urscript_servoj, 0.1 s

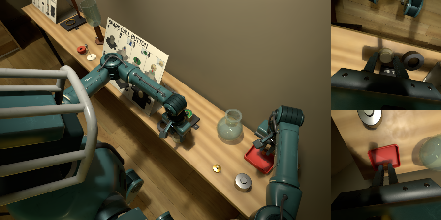R joints 90 35 -87 65 -91 92 -153, 584 -257 76, 0 0 -100, -6 100 0, 13. L joints 87 20 -93 103 86 -87 86, 406 24 29, 0 0 -100, -6 100 0, 44. Torso joints 257. Base. Camera 130 -321 817, 33 49 -81, 76 -64 -8
servoj([1.5691, 0.6101, -1.5251, 1.1375, -1.5890, 1.6115, -2.6762]) # right
rq_move(224) # right
servoj([1.5177, 0.3551, -1.6230, 1.7928, 1.5064, -1.5140, 1.5010]) # left
rq_move(153) # left
set_torso([0.257])
set_base([0.000, 0.000, 0.0000])

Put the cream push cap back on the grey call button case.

rq_move(238) # right
servoj([1.5122, 0.3554, -1.6263, 1.7924, 1.4998, -1.5091, 1.5014]) # left
set_base([0.000, 0.000, -0.0003])
